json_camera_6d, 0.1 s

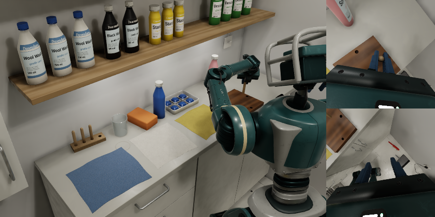R 737 -95 1403, -7 59 80, 98 -11 17, 55. L 465 -153 1644, 9 37 93, 99 7 -12, 13. Base. Camera 916, 0 -83 -56
{"right": {"position": [0.737, -0.095, 1.403], "rotation": [-0.183, -0.799, 0.573, 0.980, -0.105, 0.167], "gripper": 0.055}, "left": {"position": [0.465, -0.153, 1.644], "rotation": [0.107, -0.927, 0.358, 0.990, 0.068, -0.121], "gripper": 0.013}, "base": [0.000, 0.000, 0.000]}

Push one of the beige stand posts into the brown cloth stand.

{"right": {"position": [0.737, -0.096, 1.403], "rotation": [-0.183, -0.799, 0.573, 0.980, -0.105, 0.168], "gripper": 0.055}, "left": {"position": [0.490, -0.154, 1.663], "rotation": [0.136, -0.928, 0.347, 0.985, 0.088, -0.149], "gripper": 0.001}, "base": [0.000, 0.000, 0.000]}
